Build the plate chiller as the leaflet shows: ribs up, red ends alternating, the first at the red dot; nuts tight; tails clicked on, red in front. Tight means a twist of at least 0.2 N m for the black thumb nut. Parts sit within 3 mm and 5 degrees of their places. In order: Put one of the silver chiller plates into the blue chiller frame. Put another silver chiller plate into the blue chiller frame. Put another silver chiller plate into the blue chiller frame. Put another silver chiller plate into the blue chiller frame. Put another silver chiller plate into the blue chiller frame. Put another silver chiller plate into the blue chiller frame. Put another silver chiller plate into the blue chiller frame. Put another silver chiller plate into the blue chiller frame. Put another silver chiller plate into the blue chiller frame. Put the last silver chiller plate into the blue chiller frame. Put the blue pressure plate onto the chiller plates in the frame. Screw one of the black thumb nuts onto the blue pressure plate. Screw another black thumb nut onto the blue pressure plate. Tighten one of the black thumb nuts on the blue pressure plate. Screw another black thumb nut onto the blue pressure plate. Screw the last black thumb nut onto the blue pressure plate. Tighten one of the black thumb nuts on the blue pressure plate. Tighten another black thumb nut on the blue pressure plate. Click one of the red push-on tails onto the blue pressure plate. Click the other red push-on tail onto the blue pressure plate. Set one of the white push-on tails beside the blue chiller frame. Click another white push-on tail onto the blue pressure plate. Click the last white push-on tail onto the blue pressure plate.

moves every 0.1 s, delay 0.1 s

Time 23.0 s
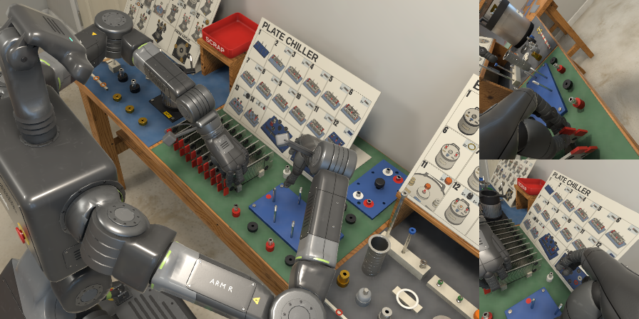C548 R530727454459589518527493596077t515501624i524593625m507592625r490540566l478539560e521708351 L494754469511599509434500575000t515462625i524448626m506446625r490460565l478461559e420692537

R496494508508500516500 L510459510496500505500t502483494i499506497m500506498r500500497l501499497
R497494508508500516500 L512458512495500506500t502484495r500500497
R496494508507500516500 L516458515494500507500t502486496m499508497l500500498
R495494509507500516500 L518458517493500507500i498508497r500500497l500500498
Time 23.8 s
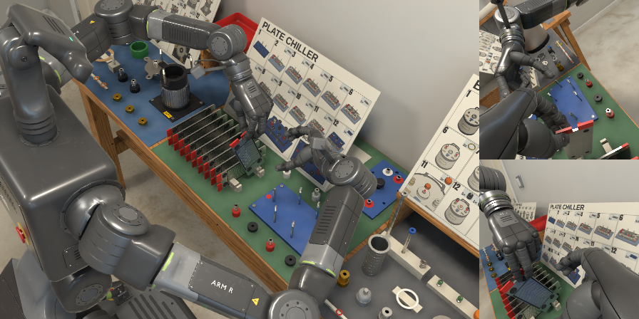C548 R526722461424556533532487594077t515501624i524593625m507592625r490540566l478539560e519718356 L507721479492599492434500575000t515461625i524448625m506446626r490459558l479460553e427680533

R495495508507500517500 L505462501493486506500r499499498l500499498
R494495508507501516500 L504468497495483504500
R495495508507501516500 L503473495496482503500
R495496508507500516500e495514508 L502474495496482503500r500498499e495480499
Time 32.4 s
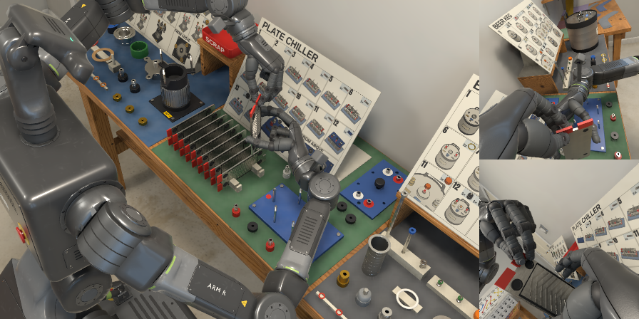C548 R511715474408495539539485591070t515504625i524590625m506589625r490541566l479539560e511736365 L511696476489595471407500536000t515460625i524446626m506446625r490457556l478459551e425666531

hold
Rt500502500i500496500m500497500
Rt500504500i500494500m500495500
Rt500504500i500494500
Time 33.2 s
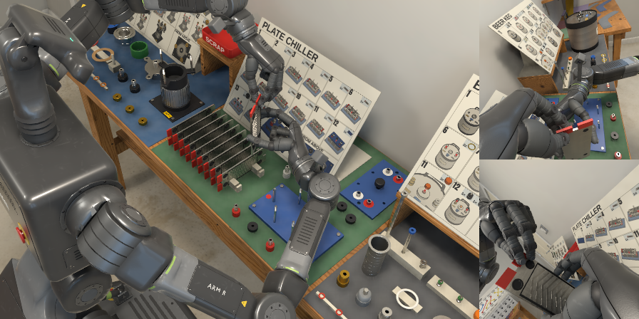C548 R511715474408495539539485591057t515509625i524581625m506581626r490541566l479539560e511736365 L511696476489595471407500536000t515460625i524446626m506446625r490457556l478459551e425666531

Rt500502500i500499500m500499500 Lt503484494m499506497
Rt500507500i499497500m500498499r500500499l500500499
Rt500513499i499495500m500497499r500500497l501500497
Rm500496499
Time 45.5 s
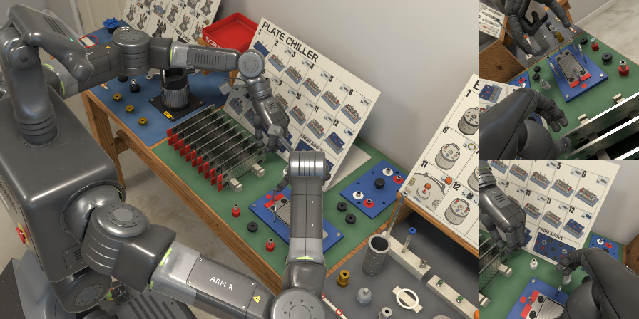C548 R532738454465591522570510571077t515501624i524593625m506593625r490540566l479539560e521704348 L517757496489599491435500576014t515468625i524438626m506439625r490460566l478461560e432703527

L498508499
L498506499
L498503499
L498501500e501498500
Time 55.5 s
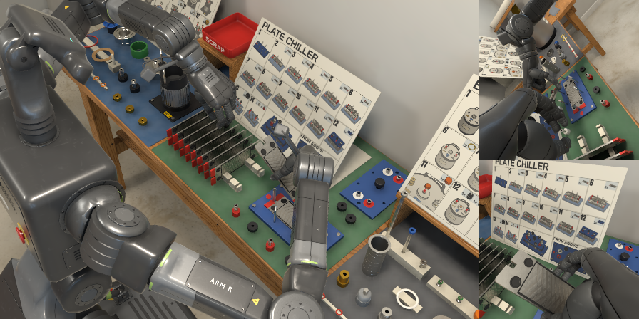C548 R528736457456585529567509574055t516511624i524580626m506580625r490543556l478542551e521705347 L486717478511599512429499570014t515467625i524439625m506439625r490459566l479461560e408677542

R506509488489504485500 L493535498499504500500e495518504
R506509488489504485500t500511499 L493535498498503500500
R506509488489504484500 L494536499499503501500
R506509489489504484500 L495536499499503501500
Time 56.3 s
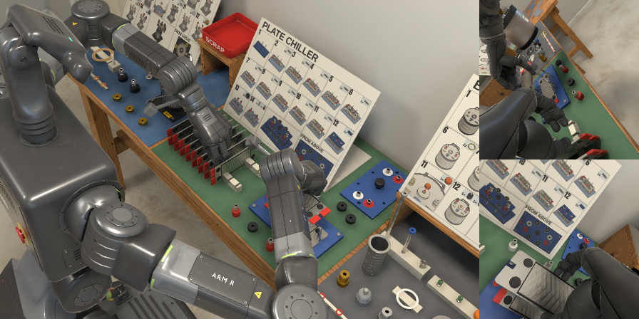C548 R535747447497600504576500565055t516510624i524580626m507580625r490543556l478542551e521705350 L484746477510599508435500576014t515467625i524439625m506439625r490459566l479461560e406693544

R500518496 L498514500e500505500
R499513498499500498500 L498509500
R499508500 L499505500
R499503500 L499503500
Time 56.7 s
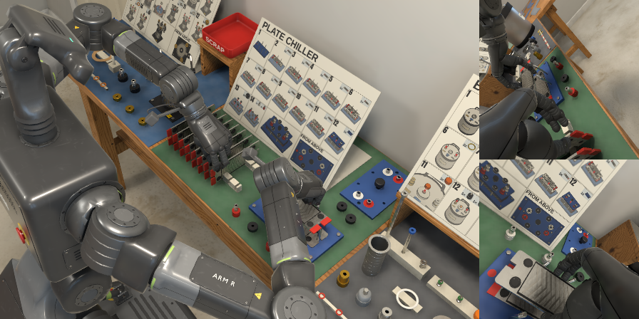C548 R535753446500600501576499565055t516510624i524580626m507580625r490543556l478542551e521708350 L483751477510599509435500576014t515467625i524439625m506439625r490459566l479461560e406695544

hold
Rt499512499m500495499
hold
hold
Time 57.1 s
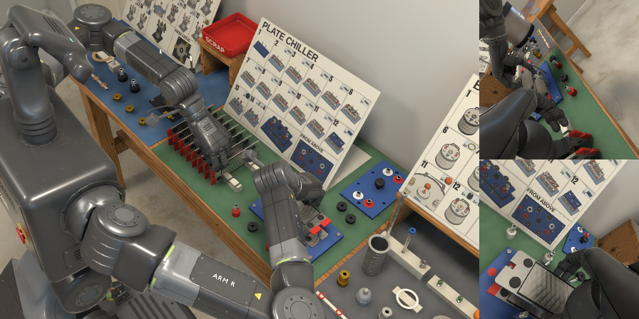C548 R535754446500600501576499565055t515510624i524580626m507580625r490543556l478542551e521708350 L484752477510599509435500576014t515467625i524439625m506439625r490459566l479461560e406695543

hold
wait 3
R499499500500501501500 L499501500
R500500501501501502500 L500503500
R500501501 L500505500
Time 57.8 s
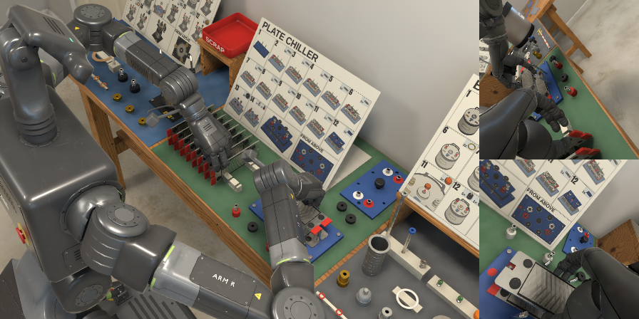C548 R535754446499600501577500564055t515511624i524580626m507580625r490543556l478542551e521708350 L484752477510599509435500576014t515467625i524439625m506439625r490459566l479461560e406695543

R501502500 L501504500
R500501500 L500504500
R498500502 L500504500
R496500501 L499505500
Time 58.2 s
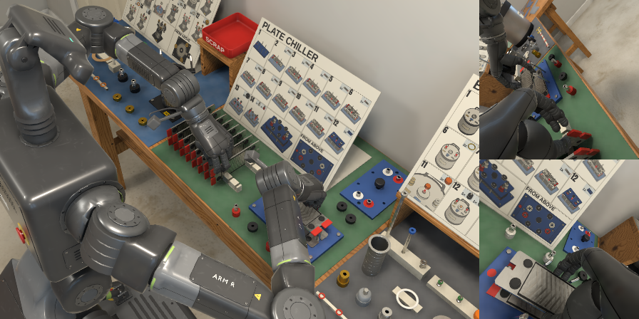C548 R536755446498600502577500564055t515510624i524580626m507580625r490543556l478542551e521709350 L484754477510599509435500576014t515467625i524439625m506439625r490459566l479461560e406697543

R496500499t502511499m499494499 L499504500
R498500498 L499504500
R500499498 L500504500
R501500499 L499504500
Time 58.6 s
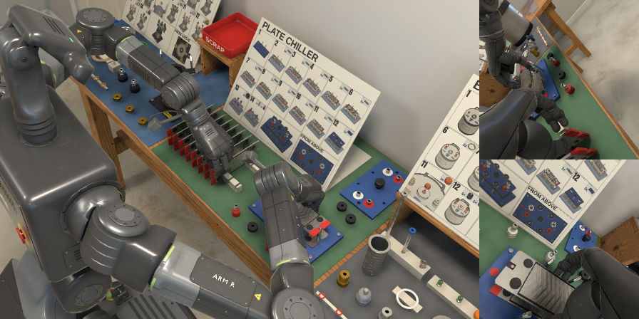C548 R535756446498600502577500564055t515510624i524580626m506580625r490543556l478542551e520709349 L485756477510599509435500576014t515467625i524439625m506439625r490459566l479461560e407698543

R501501500 L499503500
R499505501e500499502 L499503501
R498510501 L500504501
R498514500 L500503500
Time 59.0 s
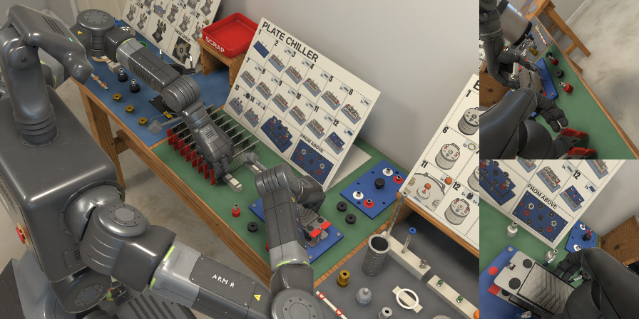C548 R535758446498600502577500564055t516510624i524580626m506580625r490543556l478542551e520709350 L485758478510599509435500576014t515467625i524439625m506439625r490459566l479461560e407699543

R498515500 L499503500
R498512500 L499501500
R499508499 L499501501
R499505499 L499501501
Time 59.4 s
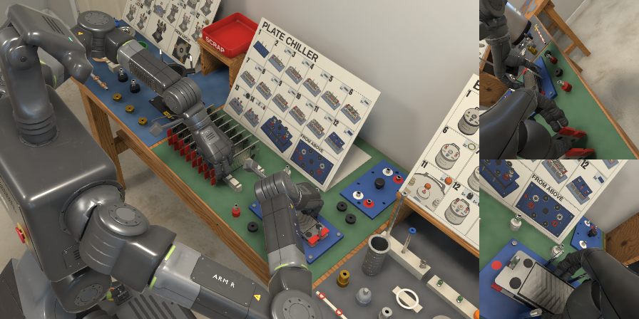C548 R535764446498600502577500564055t515510624i524580626m506580625r490543556l478542551e520711350 L485759478510599509435500576014t515467625i524439625m506439625r490459566l479461560e407699542

R499503500 Lt500501500
L499500500
Rt500512499
hold
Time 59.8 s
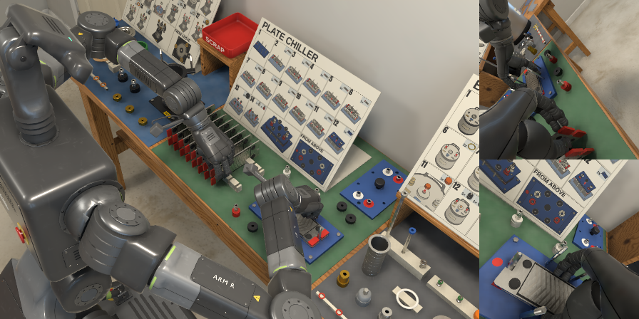C548 R535766446498600502577500564055t516510624i524580626m506580625r490543556l478542551e519712350 L485760478510599509435500576013t515467624i524439625m506439625r490459566l479461560e407700542

hold
Rt500506500i500498500m500497500 L498499501t500495500i500505500m500504500
Rt501500500i501500500m500499500
Rt500499500i500501500m500501500 L498499501t500495500i500505500m500505500
R498496500t500498500i500502500m500502500 Lt500495500i500505500m500505500
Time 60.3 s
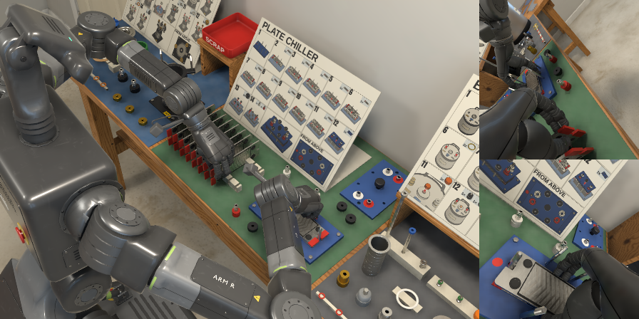C548 R535766446498600502577500564057t515509624i524581626m506581626r490543556l478542551e519712350 L485760478510599509435500576006t515463624i524443625m506442625r490459566l479461560e406700542

R498484500t500498500i499503500m500503500 Lt500495500i500505500m500505500
R498469500500500501500t500497500i500505500m500505500r500500501l500500501 L499498500t500500499i500505500m500505500
R498454501502499502500t500492500i500509500m500509500r500500503l501498503 Lt500496498i499502499m500501499
R498449503504498505500i500509500m500509500r500499503l500499503 Lt501491497i499504498m499503498r500500498l500500499
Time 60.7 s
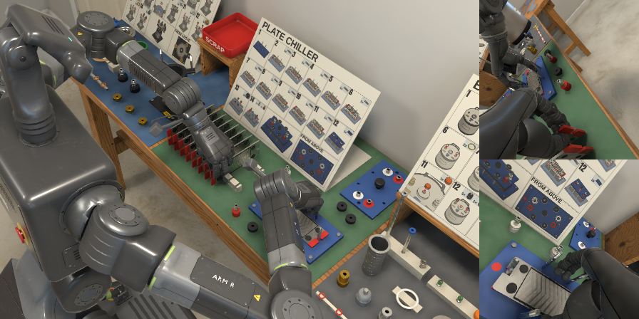C548 R535757446498600503577500564063t515507624i524584626m506585626r490543557l478542552e520708349 L485760478510599509435500576002t515463625i524446626m507446626r490459566l479461560e406700542

R497459506507497509500r500498506l501498505 Lt501484495i499504497m499503497r500500497l500500497
R496475508510495513500r500499504l500499503 L499497500t502485495i499506497m499505497
R496484507512494515500r500500504e497493488 L500488501500501500500r500500497
R495486507513495515500r500500502l500500502 L502476502t501488496i498507498r500500497l501499498
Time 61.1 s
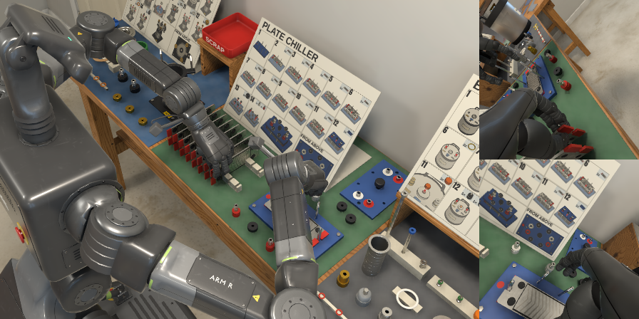C548 R533743449483598513573503568077t515500624i524592626m506592626r490541562l478539556e520704346 L485759478510599509435500576000t515460624i524446625m506445625r490459564l479461557e406699543

R495486507513495514500r500500502 L505467504499500501500m500506497l501499498
R495487508513495514500t500501500r500500502 L507462507498500503500r499500497l501499498
R496487508513494515500r500500502l501500502 L511459510496500504500l500500498
R496487508513495515500r500499501 L513460512495500506500t502487495r500500497l500500498
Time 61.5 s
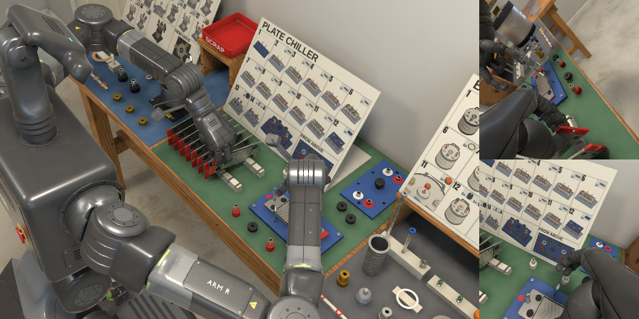C548 R531737453462588528567505575077t515500624i524592626m506592626r490541565l478539558e519704343 L487746480508599507435500576000t515460624i524446625m506445625r490459560l479460555e408692543

R496486508513495515500r500499501 L517459515494500507500e512483496
R495487508513495515500 L519459517494500508500r500499497l500499498e516483494
R495487509513494514500 L519457517493500508500e518485492
R494487510513494514500 L518456515492499508500e521486490
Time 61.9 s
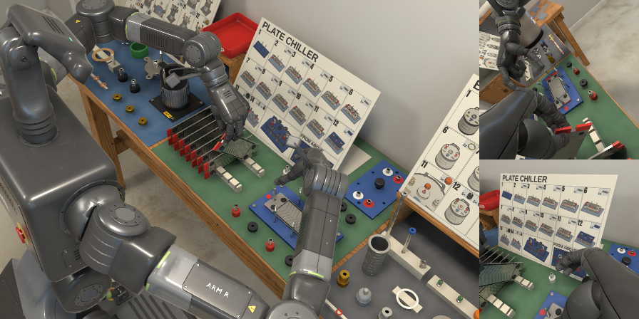C548 R529732456442571540560504580076t515501624i524592626m506592626r490540566l479539560e518707344 L494730486497600498435500576000t515460624i524446625m506445625r490459557l479459552e414686541

R494487510513494515500 L517454508492495508500e520483489
R494489509513495515500 L514457499493491508500r500499499l500499499e518481489
R494488509513495515500 L514462490494486506500e512480491
R493488509513494515500 L514468485495483504500e510482492
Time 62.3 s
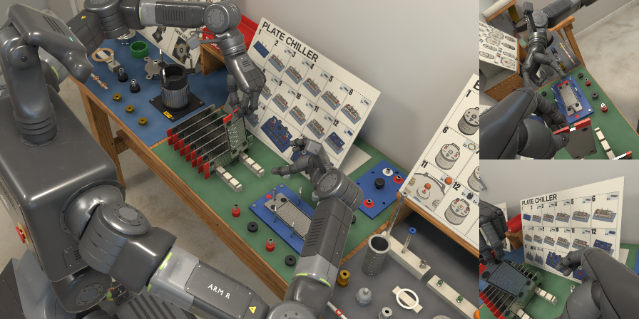C548 R527726461426550546553500585076t515501624i524592626m506592626r490540566l479539560e518714348 L501712488486598486429500570000t515460624i524446626m506446625r490458556l478458551e420678537

R493488510512494514500 L514473483495481503500e507482493
R493488510512495514500 L514475485496481502500
R493488511513495515500 L512477486496483502500
R493488510513494515500 L509480487497486502500
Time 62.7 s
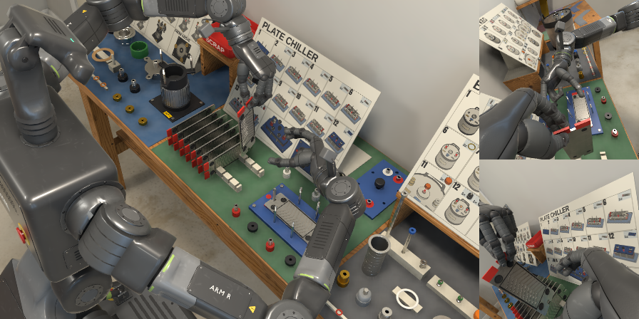C548 R524721465415525546546494589076t515501624i524592626m506592626r490540566l479539560e516723354 L508702481487596476413501549000t515460624i524446626m506446625r490458556l478458551e423671533

R490489511512494513500 L506485491498490501500
R487490512510495512500 L503489494498494501500
R484493511506497508500e491518515 L501494498499496500500
R483496509503499504500 L500496499
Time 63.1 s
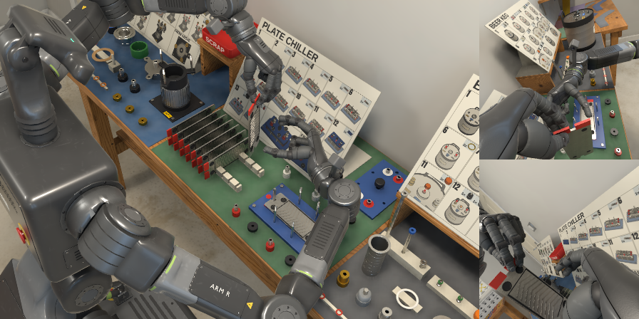C548 R520716469409501541541488591076t515501624i524592626m506592626r490540566l479539560e514731362 L511696477488595471407500538000t515460624i524446626m506446625r490458556l478458551e424667532

R487497506
R492498503
R496499501
hold
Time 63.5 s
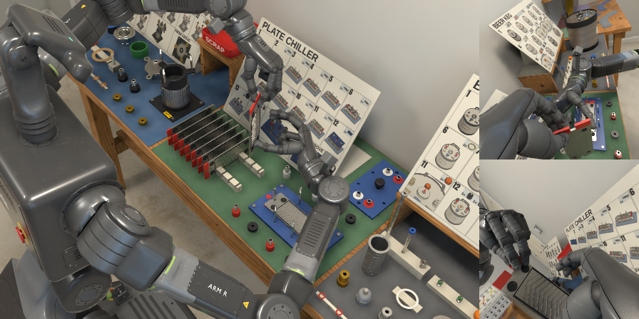C548 R516715471409499541541488590076t515501624i524592626m506592626r490540566l479539560e512733363 L511696477489595471407500536000t515460624i524446626m506446625r490458556l478458551e424667532

hold
hold
hold
hold
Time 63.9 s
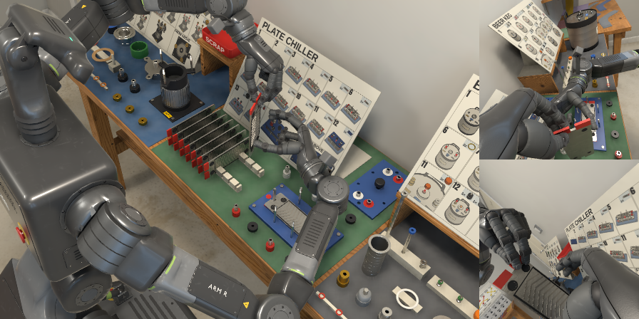C548 R516715471409499541541488590076t515501624i524592626m506592626r490540566l479539560e512733363 L511696477489595471407500536000t515460624i524446626m506446625r490458556l478458551e424667532

R498500500
hold
hold
hold
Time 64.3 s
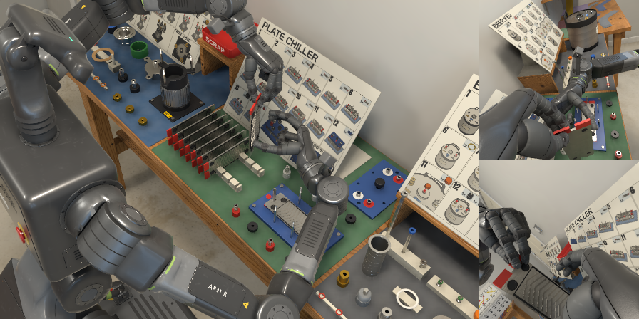C548 R516716471409499541541488590076t515501624i524592626m506592626r490540566l479539560e512733363 L511696477489595471407500537000t515460624i524446626m506446625r490458556l478458551e424667532

R495498502499500501500t500505500i500496500m500496500
R491498503
R489499504499500502500
R489499505498501502500t500504501
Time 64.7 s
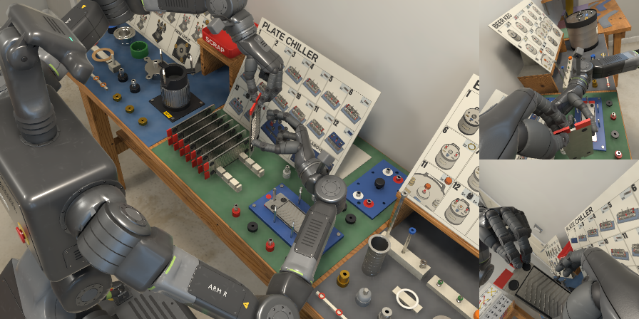C548 R514715472409498541541489591069t515505624i524589626m506589626r490540566l479539560e512734362 L511696477489595471407500537000t515460624i524446626m506446625r490458556l478458551e424667532

R490498505t500501500i500499500
R491498504499500501500
R494499502499500501500
hold
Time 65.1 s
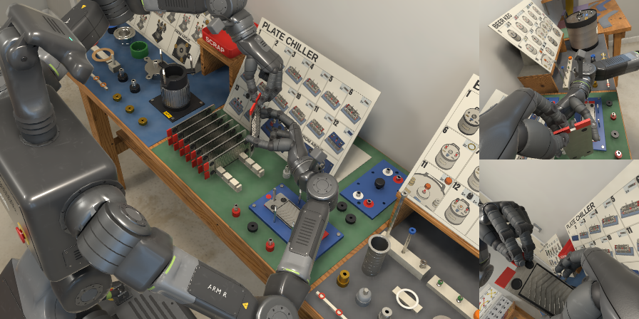C548 R510715474409496541542492591067t516507624i524588626m506588626r490540566l479539560e512734362 L511696477489595471407500536000t515460624i524446626m506446625r490458556l478458551e424667532

hold
hold
Rt499506500i500496500m500495500
Lt501488496i498507497m500505499r499499500
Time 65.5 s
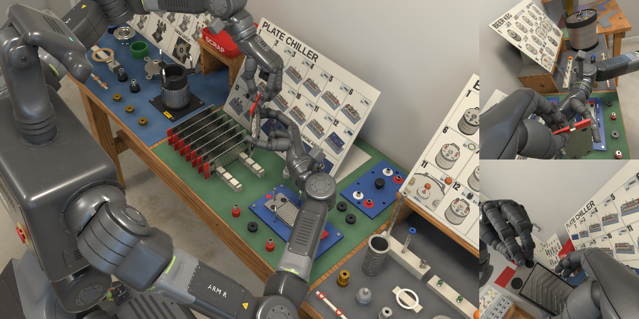C548 R510715474409497542542492590067t516506624i524588626m506588626r490540566l479539560e512734362 L511696477489595471407500536000t515460624i524446626m506446625r490458556l478458551e424667532

Ri500496500m500495500
Rt500504500i500496500m500495500
Rt500499500i500496500m500495500
Ri500495500m501500500
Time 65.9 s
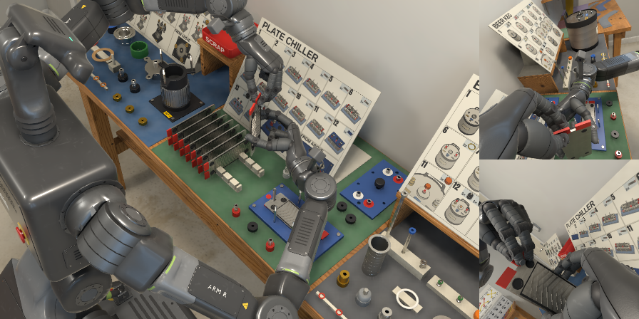C548 R510715474409497542542492590057t515511624i524583626m506583626r490540566l479539560e512734362 L511696477489595471407500536000t515461624i523447625m507446625r489457556l478458551e424667532

Rt500502500i500500499m500499499
Rt500509500i500499500m500498499r500500499l500500499
Rt501514499i500498500m500494499r500500497l500500497
Rt501512499i499496500
